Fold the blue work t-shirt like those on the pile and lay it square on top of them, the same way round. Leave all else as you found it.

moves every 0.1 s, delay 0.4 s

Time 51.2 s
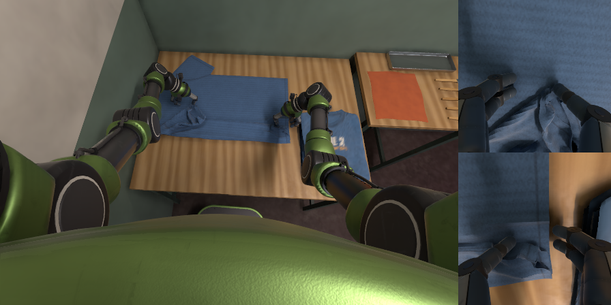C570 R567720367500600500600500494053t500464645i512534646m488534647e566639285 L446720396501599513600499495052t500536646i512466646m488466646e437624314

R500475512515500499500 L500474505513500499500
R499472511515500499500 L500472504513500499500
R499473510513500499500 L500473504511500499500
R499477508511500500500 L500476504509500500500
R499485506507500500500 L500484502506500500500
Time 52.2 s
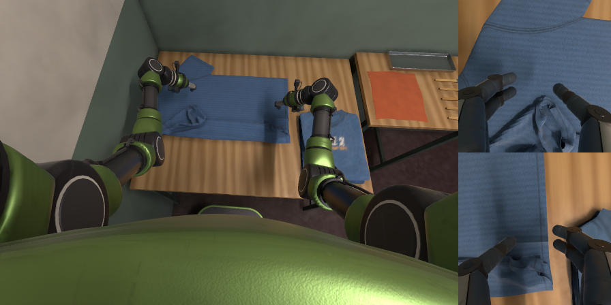C570 R567705378502595530600500494053t500464645i512534646m488534647e564644276 L447704403502593538600500494052t500536646i512466646m488466646e439637298

L504499489498500500500t500495500i500505500
L509499480496500500500t500497499i500502500m500501500
L514499471495500500500t500489498i500508499m500508499
L518500466494500500500t500496499i500503500m500502500
L520501464493500500500t500491498i500507499m500507499
L519502464492500501500t500504501i500498501m500498501
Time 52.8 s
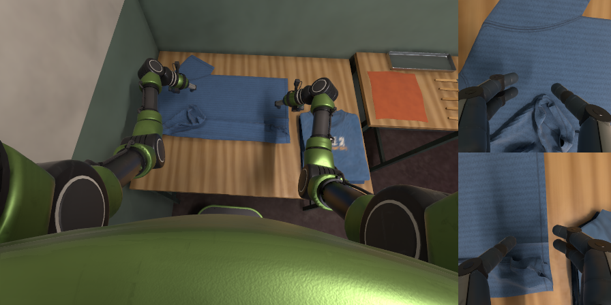C570 R567705378502595530600500494053t500464645i512534646m488534647e564644275 L448704400502593536600500494045t500532646i512470647m488469646e440638295

L518503466492500501500
L516503470492500501500
L514504475492500500500i500498500
L512505479493500500500
L509508483494500500500
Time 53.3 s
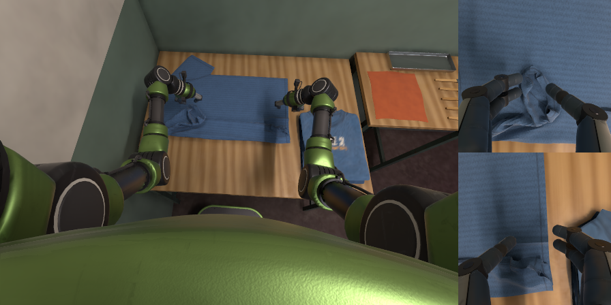C570 R567705378502595530600500494053t500464645i512534646m488534647e564644276 L456705384501597525600500495038t500528645i512473647m488472647e443644285

L508510486495500500500
L507513488496500500500
L506514489496500500500
L504515491497500500500
L503514494497500500500
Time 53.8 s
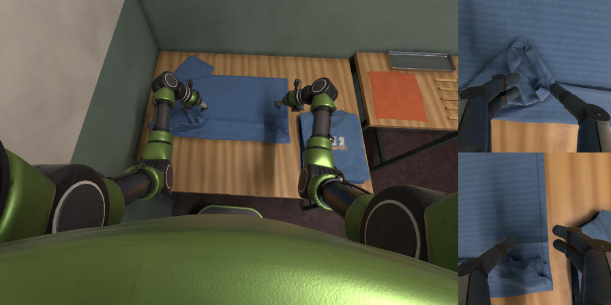C570 R567705378502595530600500494053t500464645i512534646m488534647e564644276 L462708375501599515600500495042t500530645i512471647m488471647e445646281

L502513496
L501511498498500500500
L500507498
hold
hold
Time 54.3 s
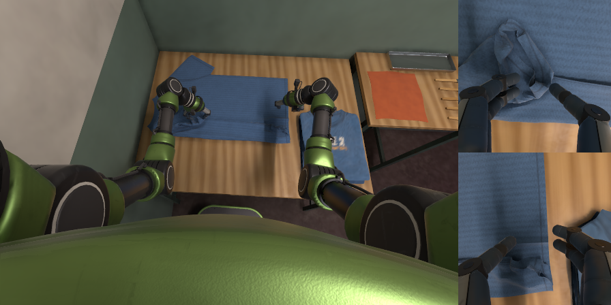C570 R567705378502595530600500494053t500464645i512534646m488534647e564644276 L464715372501599510600500495042t500530645i512471647m488471647e446645281

L500499499
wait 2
Lt500496500i500505500m500505500
Lt500495500
Lt500495500i500505500m500506500
Lt500495500i500505500m500506500
Lt500495500i500505500m500506500
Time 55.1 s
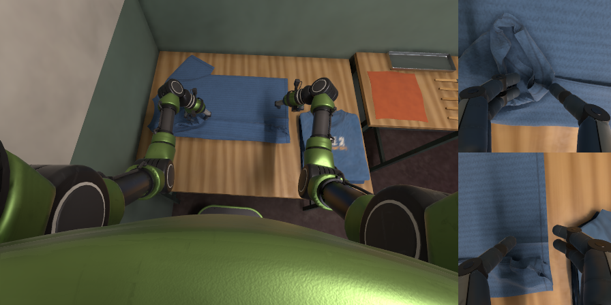C570 R567705378502595530600500494053t500464645i512534646m488534647e564644276 L464717371501600509600500495041t500529645i512472647m488472647e446645282

Lt500495500i500505500m500506500
Lt500495500i500505500m500506500
Lt500495500i500505500m500506500
Lt500495500i500505500m500506500
Lt500495500i500506500m500506500
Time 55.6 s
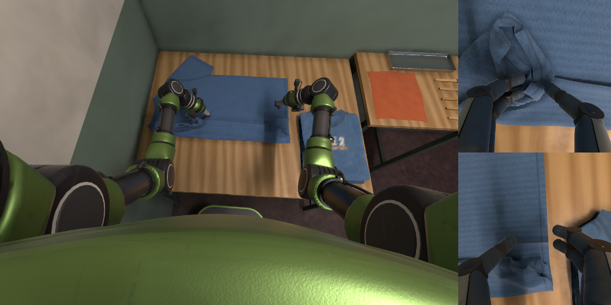C570 R567705378502595530600500494053t500464645i512534646m488534647e564644276 L464717371501600509600500495024t500521645i512480647m488481647e446645282

Lt500495500i500506500m500506500
Lt500495500i500506500m500506500
Lt500495500i500506500m500506500
Lt500495500i500506500m500506500
Lt500495500i500506499m500506499
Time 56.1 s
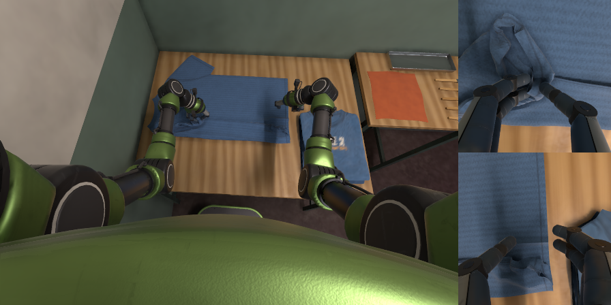C570 R567705378502595530600500494053t500464645i512534646m488534647e564644276 L464717371501600509600500495009t500514645i512487647m488489647e446645282

Lt500495500i500506499m500506499
Lt500494500i500506500
L500499500t500496498i500502499m500504498
L502498503t500485493i500511495m500513494
L503498506t500476486i500518490m500521489
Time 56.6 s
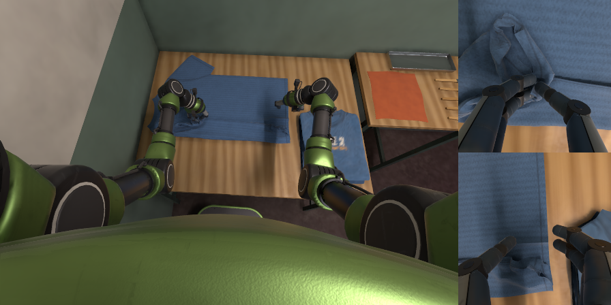C570 R567705378502595530600500494053t500464645i512534646m488534647e564644276 L464717371501600509600500495000t500508646i512495647m488495648e446645282

L505497509t500472483i500522488m500525487
L506497510i500520489
L507497511
L508497511
L509498512i500515491
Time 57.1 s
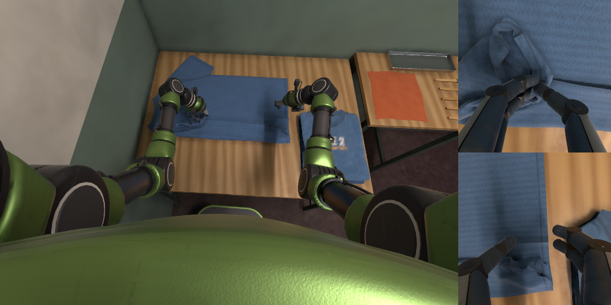C570 R567705378502595530600500494053t500464645i512534646m488534647e564644276 L465716374501600509600500495000t500506645i512500645m488496648e446644284

L509499512
L509500512
L510502511
L510503511
L510504510
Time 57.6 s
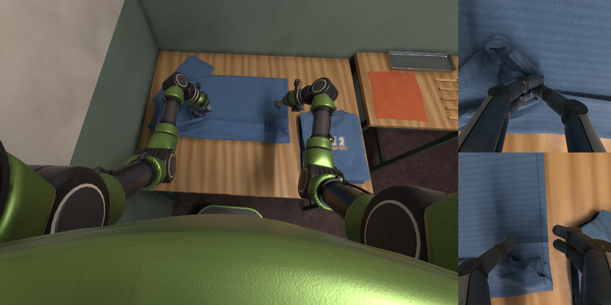C570 R567705378502595530600500494053t500464645i512534646m488534647e564644276 L468716379501600509600500495000t500505645i512502645m488496648e447641290

L509505509
L509505508
L508506506
L506504505
hold
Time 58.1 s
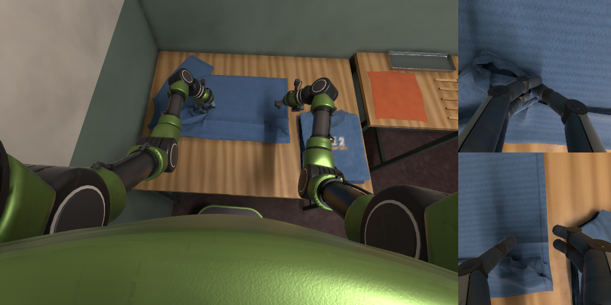C570 R567705378502595530600500494053t500464645i512534646m488534647e564644275 L473718384501600509600500495000t500505645i512502645m488496648e449637297

hold
hold
hold
hold
L500500499
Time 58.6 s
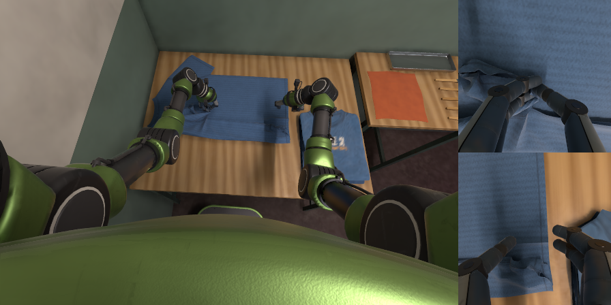C570 R567705378502595530600500494053t500464645i512534646m488534647e564644275 L475720387501600509600500495000t500505645i512502645m488496648e450635301

Lm500524487
Lt500484490i500507495m500515491
Lt500504497i500489500m500495497
Lt500519500i500480501m500485499
Lt500523501i500475502m500478500
Lt500520502m500480501
Lt500509501m500489500
Lt500502500m500497500
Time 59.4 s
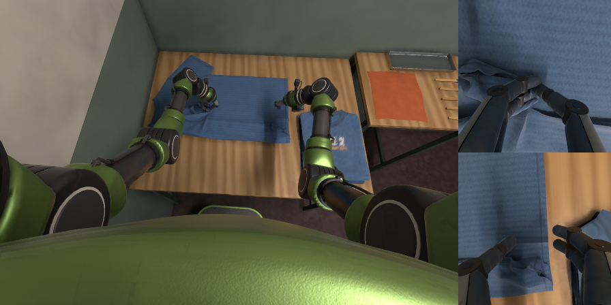C570 R567705378502595530600500494053t500464645i512534646m488534647e564644275 L475720387501600509600500495000t500506643i512497644m488494646e450635301

hold
Lt500499500
hold
hold
hold
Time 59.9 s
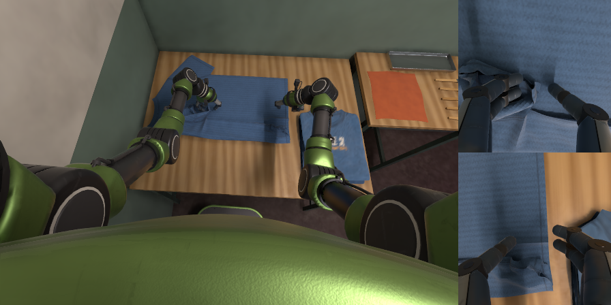C570 R567705378502595530600500494053t500464645i512534646m488534647e564644275 L475720387501600509600500495036t500527645i512474646m488474646e450635301

L500496499501502500500
L500493499502504501500
L500491499502505501500
L500490499503506501500
L500490498503507501500
L500490498504508501500
L499489498504508501500
L499489499504508501500
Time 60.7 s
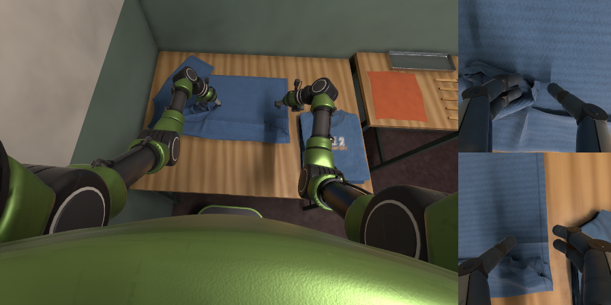C570 R567705378502595530600500494053t500464645i512534646m488534647e564644275 L475717387500599511599501489036t500527645i512474646m488474646e450636300

L499489499504509501500
L498490499504509501500
L498491498504510502500
L497492499504510502500
L497493499505511502500
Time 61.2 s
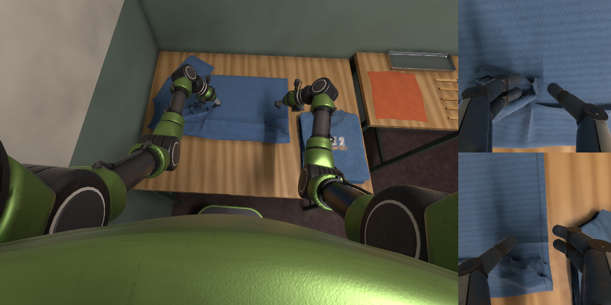C570 R567705378502595530600500494053t500464645i512534646m488534647e564644275 L475713387501598518597504476036t500527645i512474646m488474646e450638297

L495494498505513503500
L491494495506515504500
L485495492506517506500
L478495488506519506500
L471495486506519507500
